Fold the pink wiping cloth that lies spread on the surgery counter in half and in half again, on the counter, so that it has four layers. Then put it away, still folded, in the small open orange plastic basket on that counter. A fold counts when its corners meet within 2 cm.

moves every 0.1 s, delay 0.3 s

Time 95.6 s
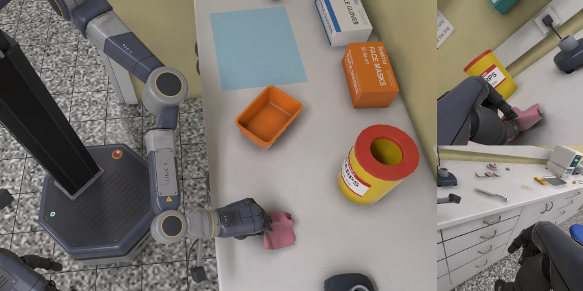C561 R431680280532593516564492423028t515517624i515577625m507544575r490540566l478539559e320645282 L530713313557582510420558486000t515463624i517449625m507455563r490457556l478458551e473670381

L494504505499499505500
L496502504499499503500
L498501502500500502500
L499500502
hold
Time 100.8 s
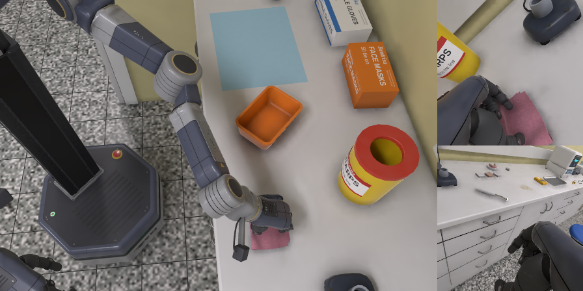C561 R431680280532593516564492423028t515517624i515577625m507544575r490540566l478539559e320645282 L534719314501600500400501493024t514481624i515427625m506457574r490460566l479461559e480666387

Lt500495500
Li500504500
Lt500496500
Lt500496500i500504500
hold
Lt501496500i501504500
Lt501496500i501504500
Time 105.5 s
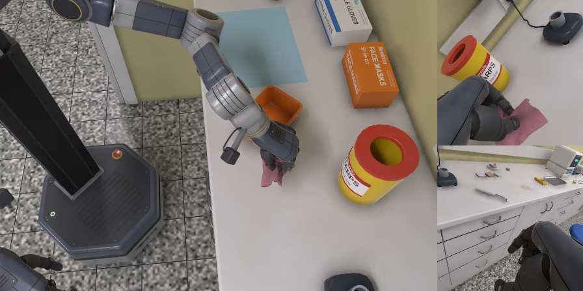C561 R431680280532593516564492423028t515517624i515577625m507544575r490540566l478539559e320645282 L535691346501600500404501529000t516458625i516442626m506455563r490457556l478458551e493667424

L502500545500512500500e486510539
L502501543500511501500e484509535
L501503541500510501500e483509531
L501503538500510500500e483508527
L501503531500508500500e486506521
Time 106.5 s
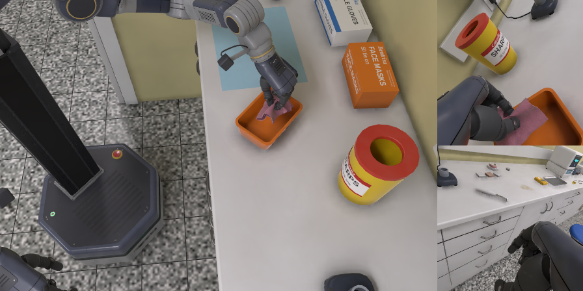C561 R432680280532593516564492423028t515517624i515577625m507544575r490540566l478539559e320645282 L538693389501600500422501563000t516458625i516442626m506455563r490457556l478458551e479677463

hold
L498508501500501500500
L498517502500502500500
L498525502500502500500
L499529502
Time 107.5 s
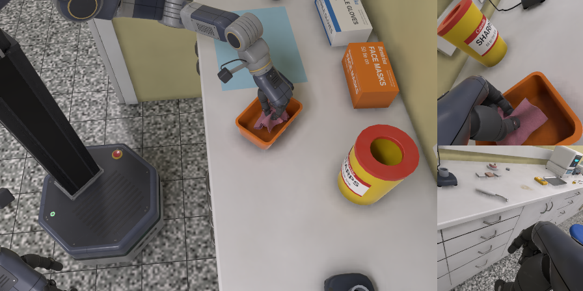C561 R432680280532593516564492423028t515517624i515577625m507544575r490540566l478539559e320645282 L537709389500600500424500566000t516458625i516442626m506455563r490457556l478458551e473685464

L499510501
L499504500
hold
hold
hold
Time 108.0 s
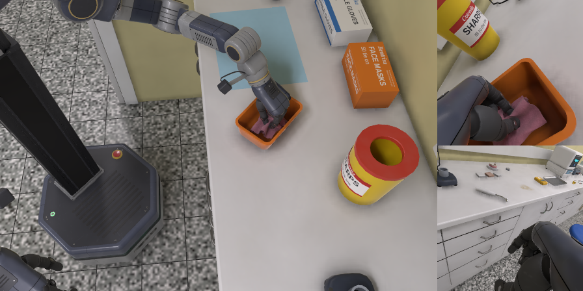C561 R432680280532593516564492423028t515517624i515577625m507544575r490540566l478539559e320645282 L537718389500600500424500565000t516458625i516442626m506455563r490457556l478458551e469689463

Lt500496498i501505498m500500502r500501502l500501501
Lt499511500i500493500m500501503r500501504l500501503
Lt499521500i499485500m500501509r500502508l501502507
Lt499523500i499483500m500501505
Lt499518500i499486500m500500503
Lt500511499i500490500m500500502r500500502l500500502
Lt500505499i500494500m500500504r500500502
Lt500499500l500500501
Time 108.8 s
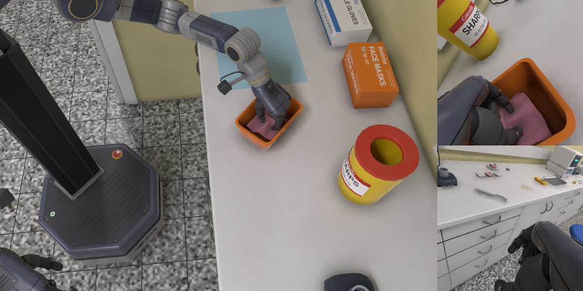C561 R432680280532593516564492423028t515517624i515577625m507544575r490540566l478539559e320645282 L537718389500600500424500565016t515475625i515430625m506456570r490459563l479461557e469689463

Lt500496500
Lt500492500i500505500r500500499
Lt501489499i501510499m500500497r500500497l500500497
Lt501489499i501512499l501500497
Lt501490499i501510499m500500497r500500497
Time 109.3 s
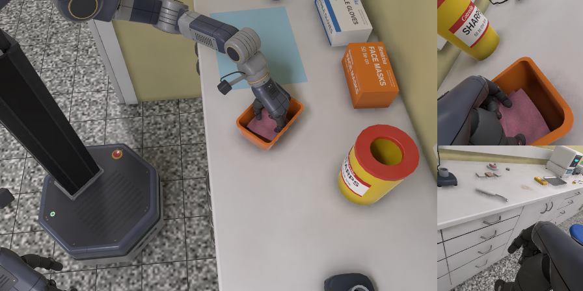C561 R432680280532593516564492423028t515517624i515577625m507544575r490540566l478539559e320645282 L537718389500600500424500565028t515482624i515422625m506456574r490460566l479461559e469689463

Lt500495500i500504500m500500497r500500497l501499498
L499498501t499499500i499500500m500500497l500500498
L499493501m500500497r500500497l500500498
L500486501i499499501r500499498l500499499
L500480500t500511501i500493501m500500506r500500505l500501504
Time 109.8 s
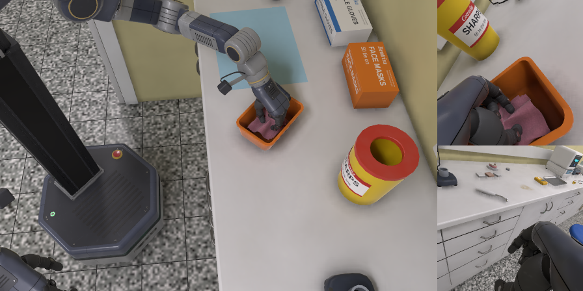C561 R432680280532593516564492423028t515517624i515577625m507544575r490540566l478539559e320645282 L537718389500600500424500565008t516468623i516434624m506456570r490460562l479460556e469689463

L499477500t500512501i500493501l500501505
L499481501m500500505l500501504
Lm500500502
L499498500t500501500l500500501
hold
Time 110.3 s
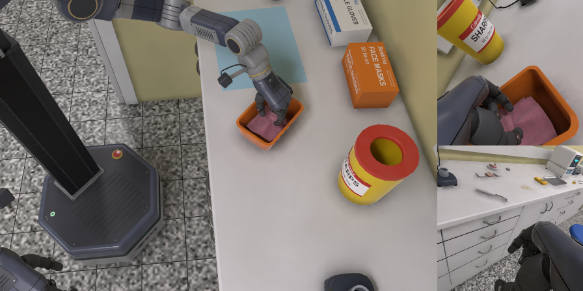C561 R432680280532593516564492423028t515517624i515577625m507544575r490540566l478539559e320645282 L537710389500600500424500565019t515476624i515428625m506456572r490460564l479461558e472686463

L499498501
L499492501
L499484500
L499474500
L499467501
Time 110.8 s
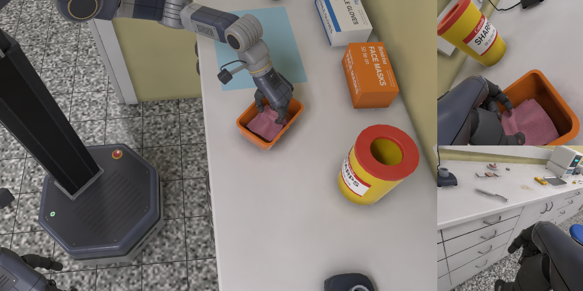C561 R432680280532593516564492423028t515517624i515577625m507544575r490540566l478539559e320645282 L537708389500600500424500565024t515481624i515426625m506457574r490460566l479461560e472685463

L494465503
L488465504e509483505
L486471505e506485506
L486478505
L491488504
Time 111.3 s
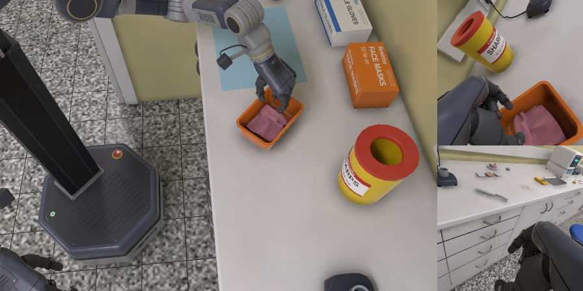C561 R432680280532593516564492423028t515517624i515577625m507544575r490540566l478539559e320645282 L536694390500600500424500565024t515480624i515426625m506457574r490460566l479461560e477679464

hold
hold
hold
L499499500
hold
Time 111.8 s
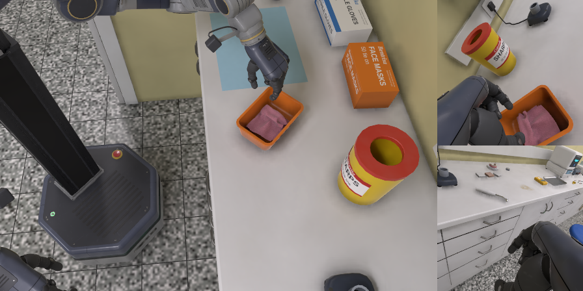C561 R432680280532593516564492423028t515517624i515577625m507544575r490540566l478539559e320645282 L531684391500600500424501565024t515480624i515426625m506457574r490460566l479461560e479675466

L499498499
hold
hold
L499500501
hold
hold
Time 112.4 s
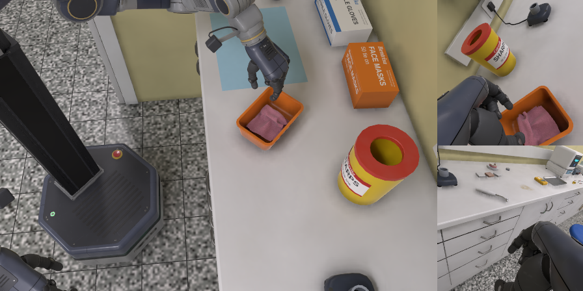C561 R432680280532593516564492423028t515517624i515577625m507544575r490540566l478539559e320645282 L531684391500600500424500565024t515480624i515426625m506457574r490460566l479461560e479674466

hold
hold
hold
hold
hold
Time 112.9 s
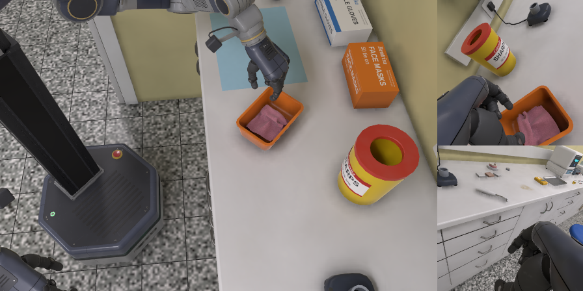C561 R432680280532593516564492423028t515517624i515577625m507544575r490540566l478539559e320645282 L531684391500600500424500565024t515480624i515426625m506457574r490460566l479461560e479674466

hold
